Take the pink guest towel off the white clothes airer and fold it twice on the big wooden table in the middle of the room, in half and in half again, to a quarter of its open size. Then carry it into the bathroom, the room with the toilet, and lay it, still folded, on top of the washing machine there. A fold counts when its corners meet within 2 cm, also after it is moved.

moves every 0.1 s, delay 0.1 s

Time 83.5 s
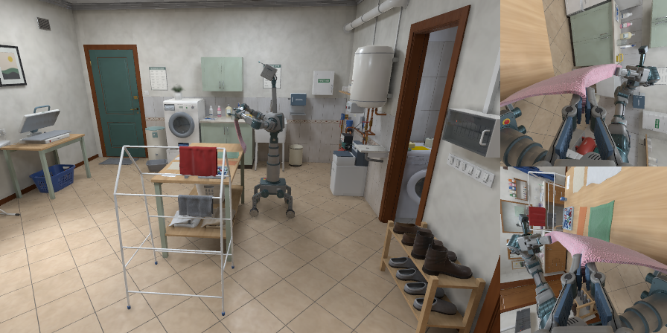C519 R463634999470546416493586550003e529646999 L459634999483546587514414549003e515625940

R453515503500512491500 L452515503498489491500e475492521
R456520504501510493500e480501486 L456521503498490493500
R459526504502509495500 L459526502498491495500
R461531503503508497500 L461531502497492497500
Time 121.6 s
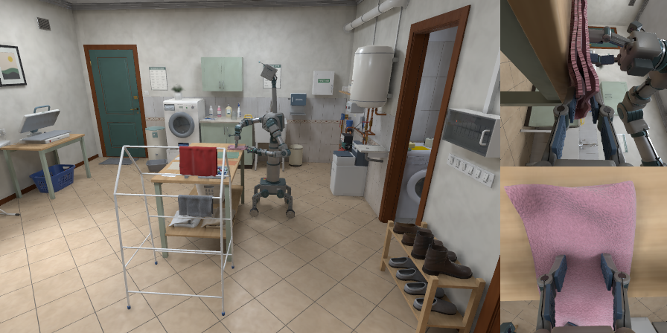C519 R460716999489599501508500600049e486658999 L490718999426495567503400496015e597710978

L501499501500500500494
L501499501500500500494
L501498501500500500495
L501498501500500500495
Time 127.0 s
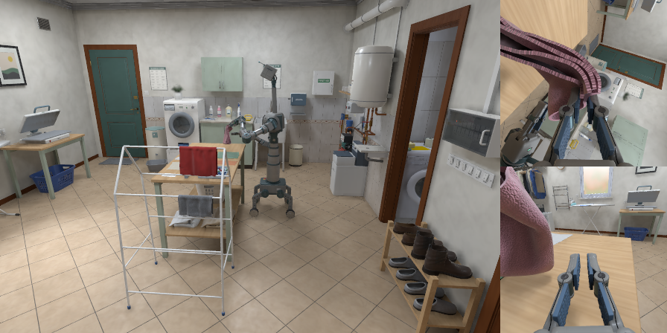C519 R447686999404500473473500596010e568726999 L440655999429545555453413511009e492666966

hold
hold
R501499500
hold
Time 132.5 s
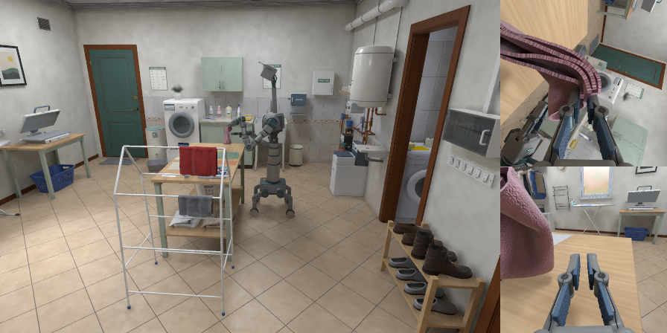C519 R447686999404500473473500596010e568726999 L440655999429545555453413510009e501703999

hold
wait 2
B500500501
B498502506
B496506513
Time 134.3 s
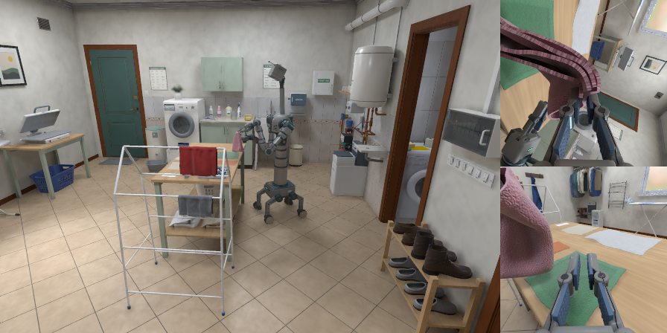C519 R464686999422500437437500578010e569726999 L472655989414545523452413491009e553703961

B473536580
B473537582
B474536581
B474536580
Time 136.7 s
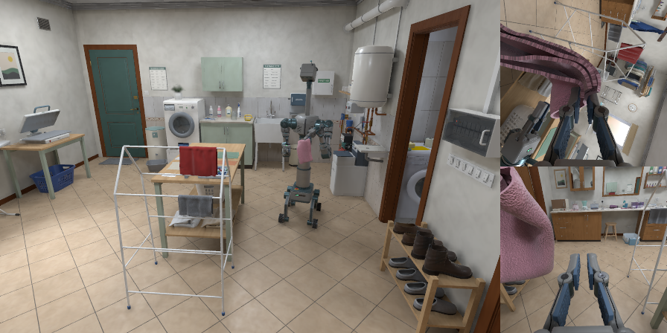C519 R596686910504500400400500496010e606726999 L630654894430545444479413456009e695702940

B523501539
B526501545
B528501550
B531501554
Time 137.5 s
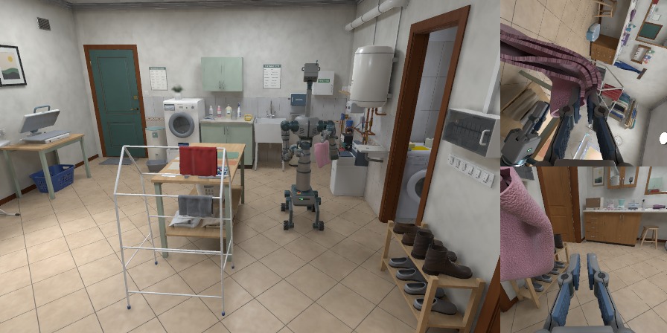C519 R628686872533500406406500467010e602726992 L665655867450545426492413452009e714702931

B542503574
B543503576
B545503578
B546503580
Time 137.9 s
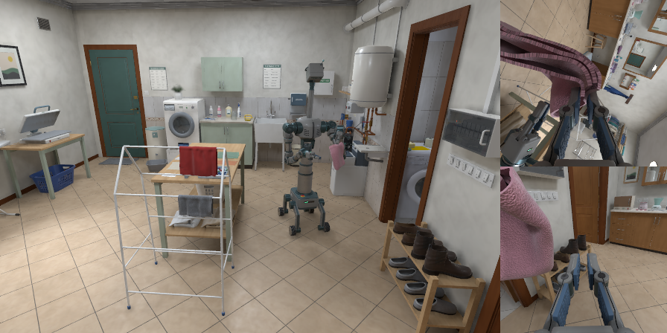C519 R659686851553500415415500447010e606726962 L696655855468545417503413451009e730703928

B547503582
B547503582
B548504584
B548504584
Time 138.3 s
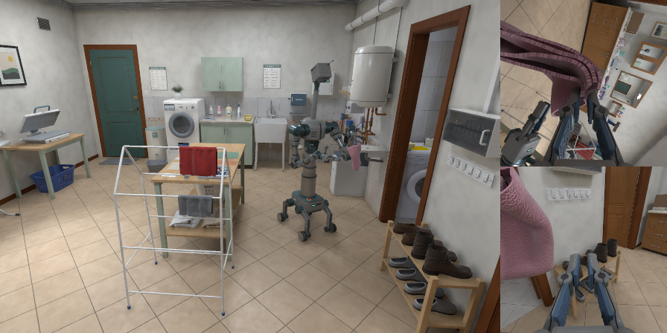C519 R698686837573500431431500427010e620726931 L733654849490545411516413454009e748703929

B548504584
B547503582
B547503582
B546503581
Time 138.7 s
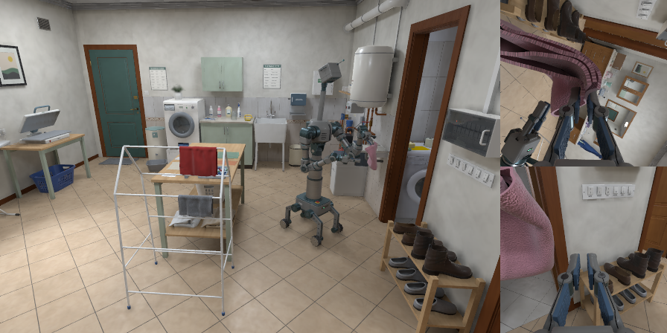C519 R741686833588500452452500412010e641726904 L772655854513545412527413459009e765703934

B545503579
B544503577
B542503573
B541503571
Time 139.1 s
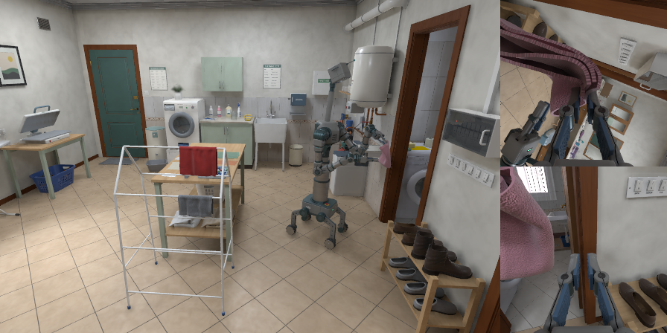C519 R781686839597500475475500403010e666726883 L805655867534545417536413467009e779703944

B538502567
B536502564
B534502560
B531501554
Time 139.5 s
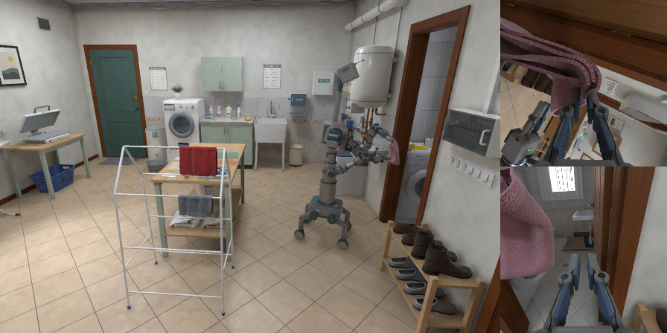C519 R813686852600500496496500400010e692726872 L832655885551545426542413475009e790703954

B529501551
B526501546
B523501540
B521500535
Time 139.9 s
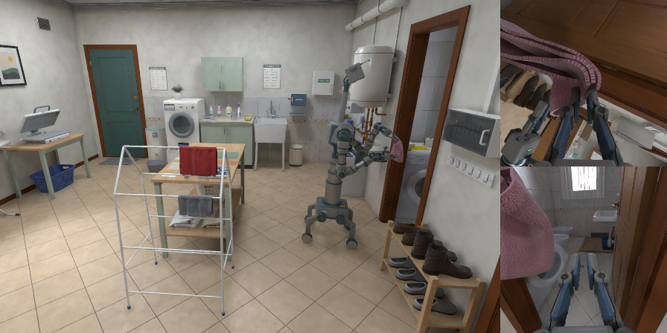C519 R835686866599500512512500401010e713726866 L848655902561545435545413482009e796702963

B518500530
B514500525
B510501519
B507500512
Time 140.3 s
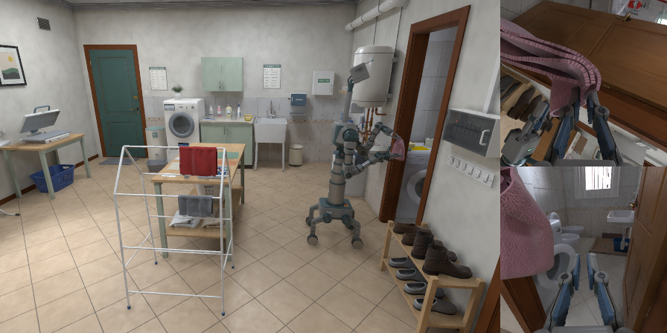C519 R848686876598500521521500402010e725726865 L857655913567545441547413487009e799702969

B503500506
hold
hold
hold
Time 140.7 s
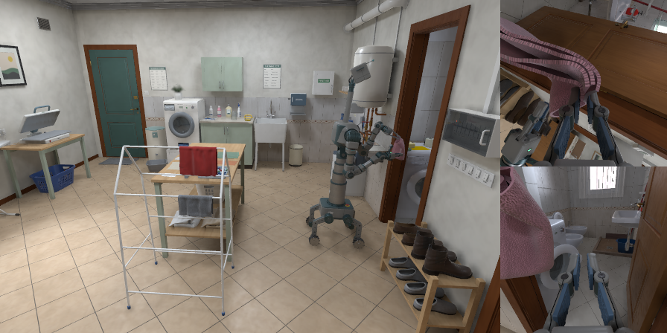C519 R850686879597500524524500403010e728726864 L859655916569545443547413488009e800702971

hold
hold
hold
hold
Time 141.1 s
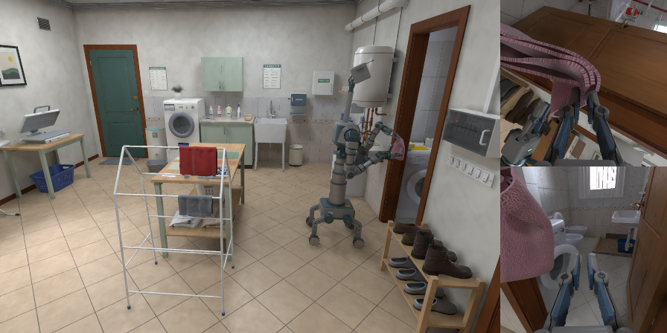C519 R850686879597500524524500403010e728726864 L859655916569545443547413488009e800702971

hold
hold
hold
hold
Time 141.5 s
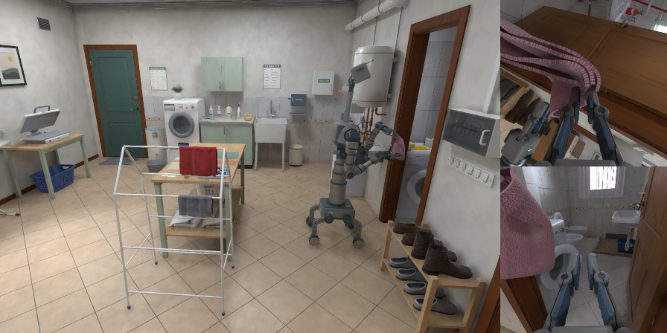C519 R850686879597500524524500403010e728726864 L859655916569545443547413488009e800702971

hold
hold
hold
hold
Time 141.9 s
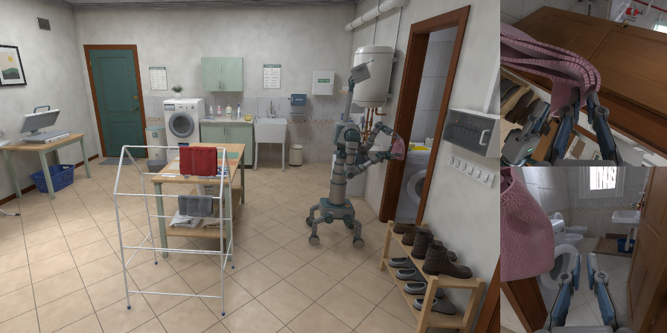C519 R850686879597500524524500403010e728726864 L859655916569545443547413488009e800702971

hold
hold
hold
hold
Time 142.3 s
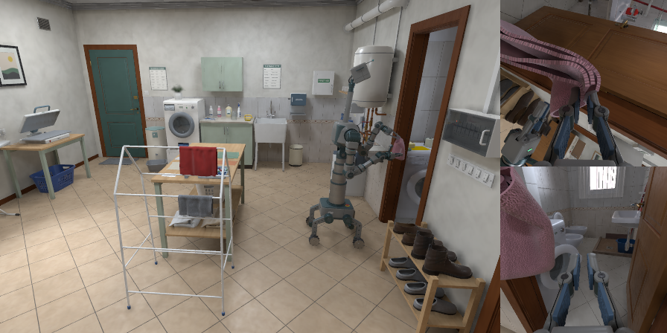C519 R850686879597500524524500403010e728726864 L859655916569545443547413488009e800702971

hold
hold
hold
hold
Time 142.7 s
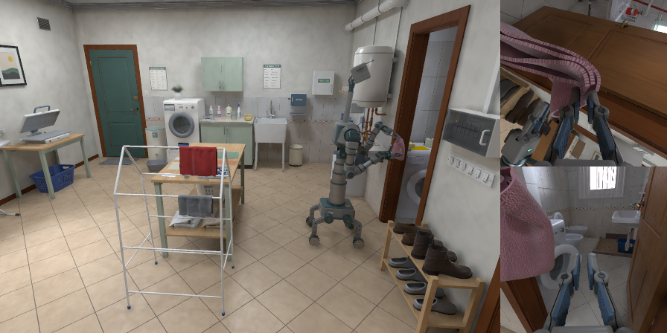C519 R850686879597500524524500403010e728726864 L859655916569545443547413488009e800702971

hold
hold
hold
hold
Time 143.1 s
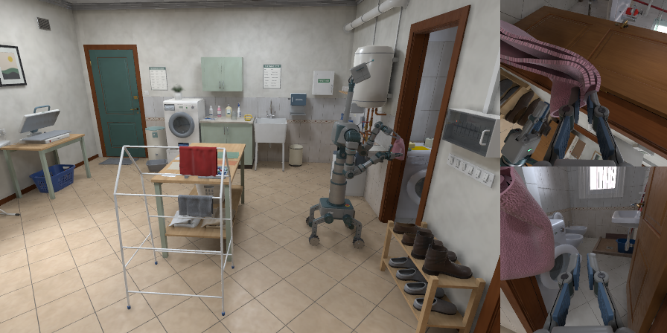C519 R850686879597500524524500403010e728726864 L859655916569545443547413488009e800702971

hold
hold
hold
hold
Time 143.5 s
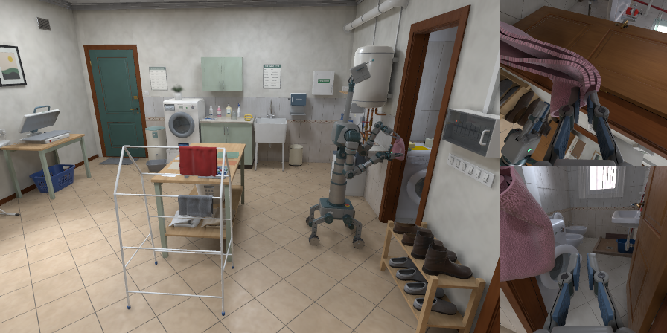C519 R850686879597500524524500403010e728726864 L859655916569545443547413488009e800702971

hold
hold
hold
hold
hold
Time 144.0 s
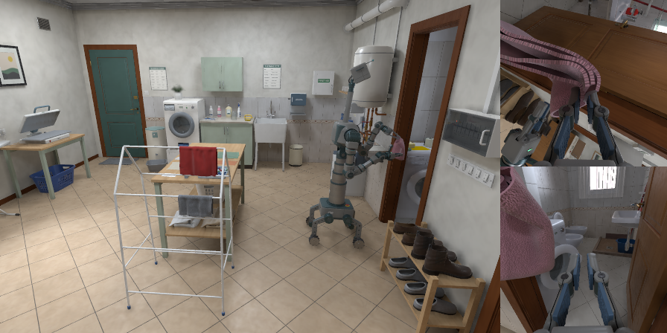C519 R850686879597500524524500403010e728726864 L859655916569545443547413488009e800702971

hold
hold
hold
B503500500
B509500500
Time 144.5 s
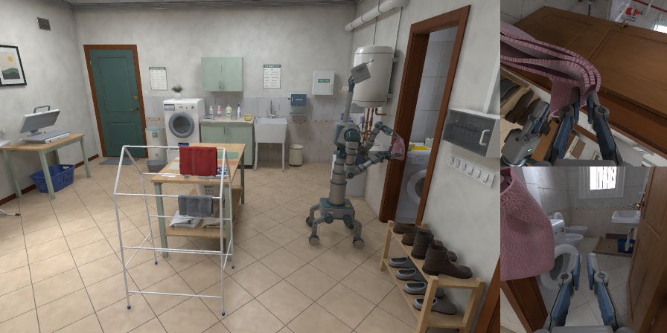C519 R850686879597500524524500403010e728726864 L859655916569545443547413488009e800702971

B516500500
B521500501
B527500501
B533501501
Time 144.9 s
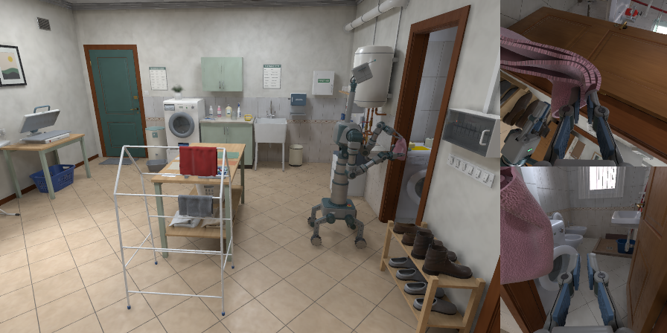C519 R856686879597500524524500403010e735726864 L865655915569545443547413488009e806702970

B539501501
B544501501
B549500501
B554500501
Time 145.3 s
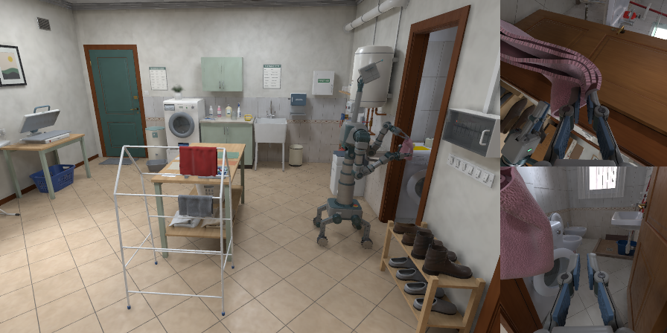C519 R873686878597500524524500403010e752726862 L881654914569545443547413488009e823702969

B558501501
B561501501
B565501502
B567501502
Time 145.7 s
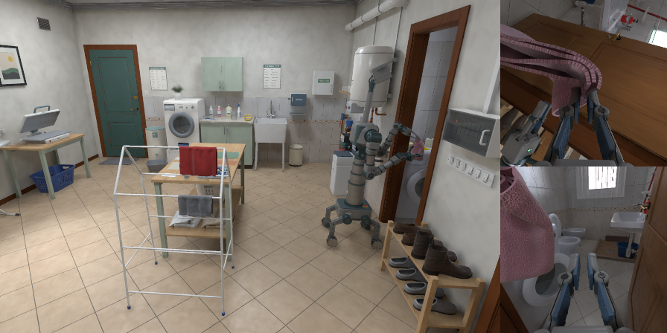C519 R898686875597500524524500403010e777726860 L907654912569545444547413488009e848702967

B568501502
B569500502
B571500502
B572501501
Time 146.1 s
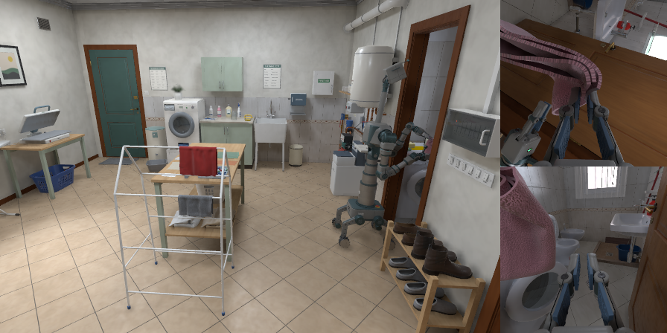C519 R929686874597500525525500403010e807726857 L937655910570545444547413489009e877702964

B572501501
B572501502
B571501502
B568501501
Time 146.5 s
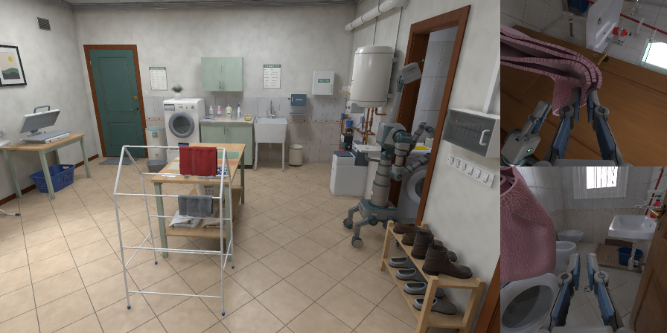C519 R961686871597500525525500403010e839726854 L969654908570545444547413489009e909702962

B565501501
B563501502
B560501502
B555500501
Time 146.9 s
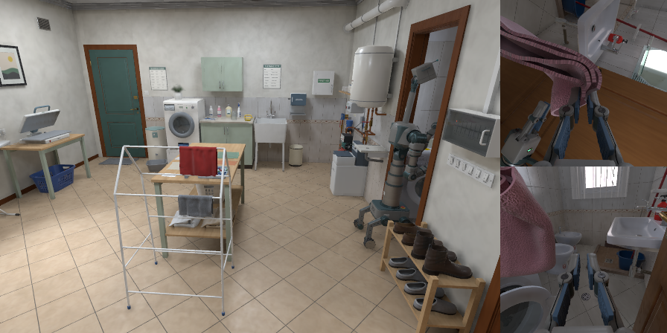C519 R990686870597500526526500403010e869726852 L998654906570545445547413489009e938702960

B551500501
B547501501
B542501501
B537500501
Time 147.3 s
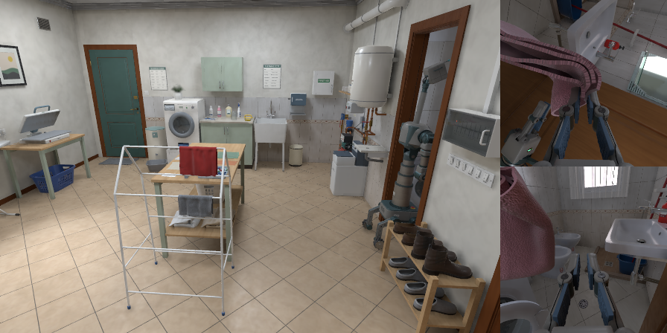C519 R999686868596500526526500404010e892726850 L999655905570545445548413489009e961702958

B530500501
B525500501
B519500500
B512500500
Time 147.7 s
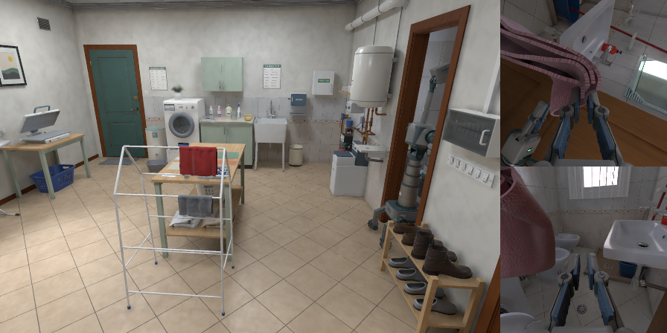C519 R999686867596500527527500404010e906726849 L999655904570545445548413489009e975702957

B506501500
hold
hold
hold
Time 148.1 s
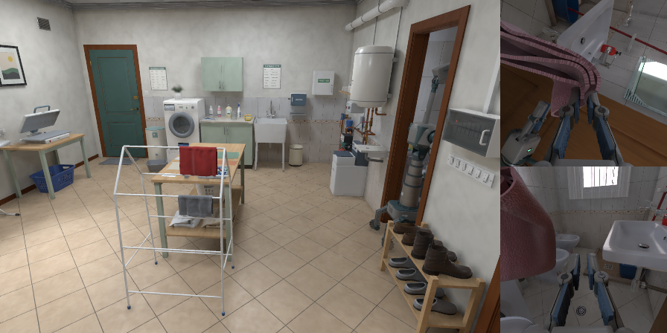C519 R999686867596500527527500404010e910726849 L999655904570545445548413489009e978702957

hold
hold
hold
hold
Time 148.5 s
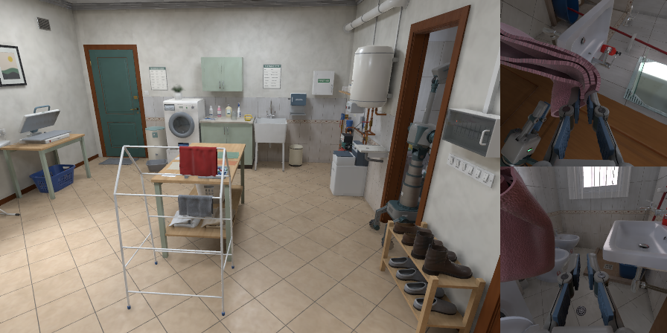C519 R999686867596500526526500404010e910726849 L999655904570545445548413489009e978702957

hold
hold
hold
hold
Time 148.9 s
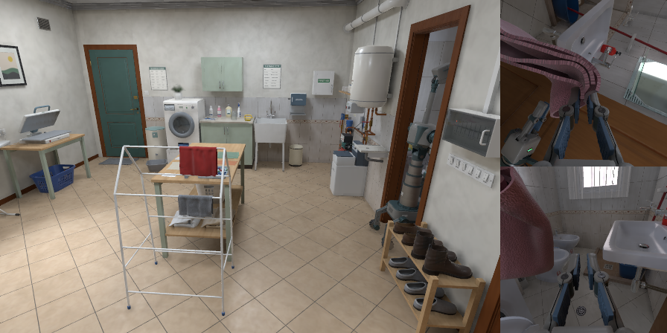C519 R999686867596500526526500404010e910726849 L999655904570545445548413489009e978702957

hold
hold
hold
hold
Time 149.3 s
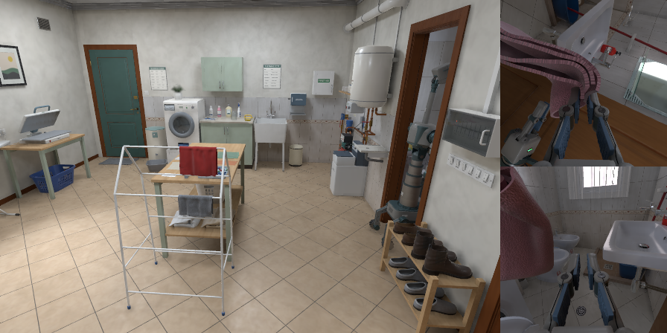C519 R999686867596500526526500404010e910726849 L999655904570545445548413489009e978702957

hold
hold
hold
hold
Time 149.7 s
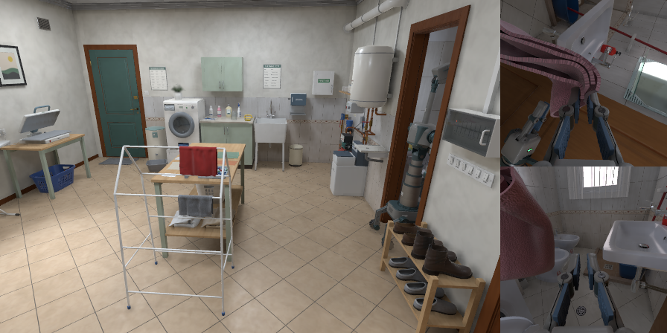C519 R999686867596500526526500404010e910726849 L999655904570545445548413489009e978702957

hold
hold
hold
hold
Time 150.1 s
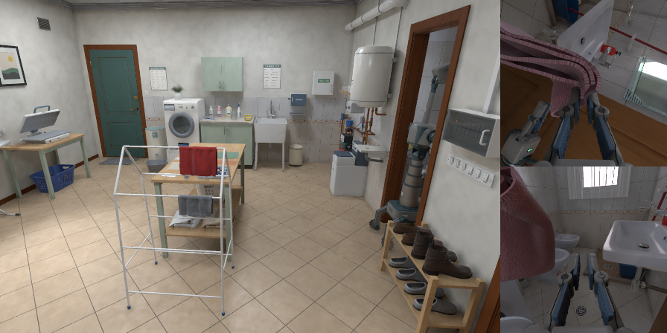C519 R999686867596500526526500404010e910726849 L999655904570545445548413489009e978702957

hold
hold
hold
hold
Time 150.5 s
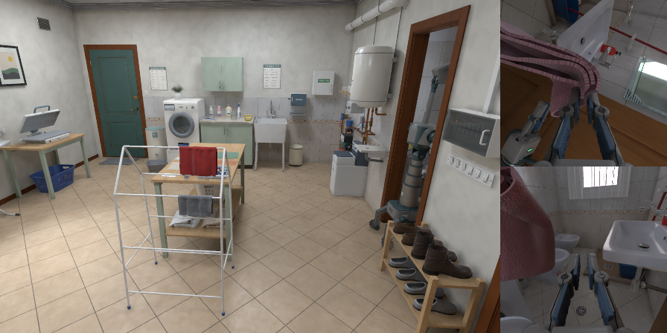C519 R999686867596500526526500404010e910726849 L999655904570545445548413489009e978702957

hold
hold
hold
hold
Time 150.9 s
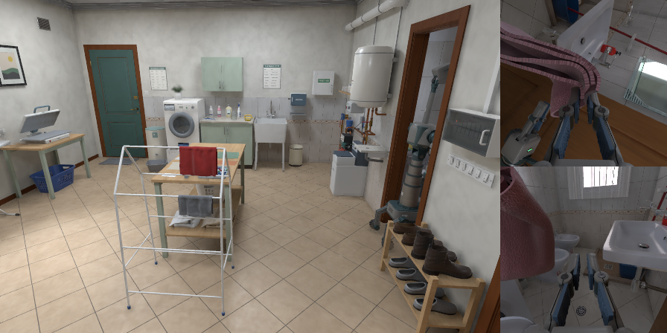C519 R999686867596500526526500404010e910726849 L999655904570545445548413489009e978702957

hold
hold
hold
hold
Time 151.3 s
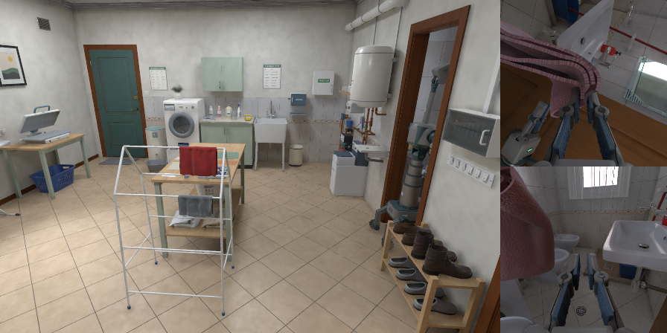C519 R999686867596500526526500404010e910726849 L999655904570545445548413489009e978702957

hold
hold
hold
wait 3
L501497505500497499500
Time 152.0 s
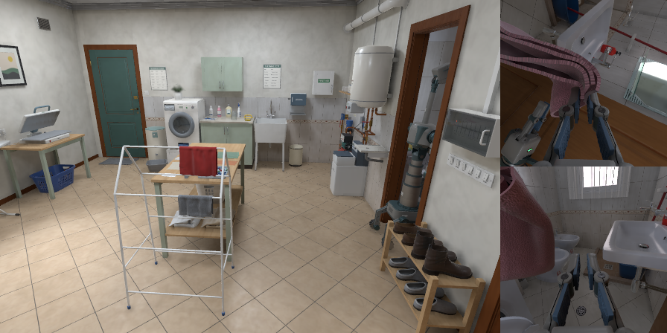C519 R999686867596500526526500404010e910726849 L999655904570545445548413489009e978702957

L505496512501494497500
L511495523502489495500
L516494533502483493500
L518493538503481491500e496503514
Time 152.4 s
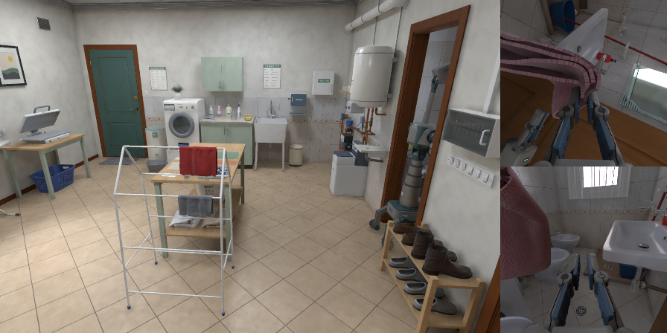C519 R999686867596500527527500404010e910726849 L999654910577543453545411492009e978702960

L518493540503480491500e496503513
L519493541503479491500e496502513
L519492541503479491500e496502512
L518492540503479490500e496502511
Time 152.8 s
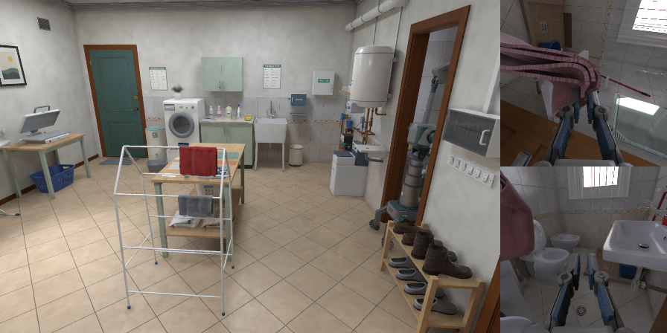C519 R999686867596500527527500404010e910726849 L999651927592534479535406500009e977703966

L518493540503479490500e497502509
L519492540504480491500e498501508
L518492540504480491500
L517492540503479490500
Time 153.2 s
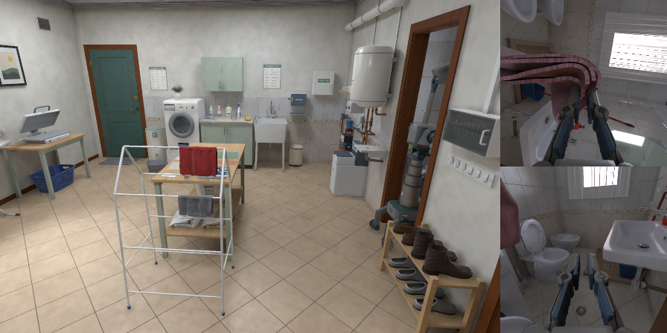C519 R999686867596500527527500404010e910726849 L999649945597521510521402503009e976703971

L517493541503480491500
L514494542502483494500
L509497545500486497500
L503499548499489500500
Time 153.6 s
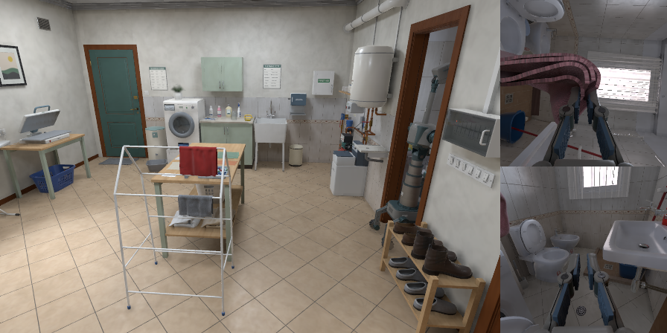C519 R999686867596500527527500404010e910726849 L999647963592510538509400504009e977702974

L500500552497492503500
L499502553496493504500
L499502552496493504500
L498502551496494504500
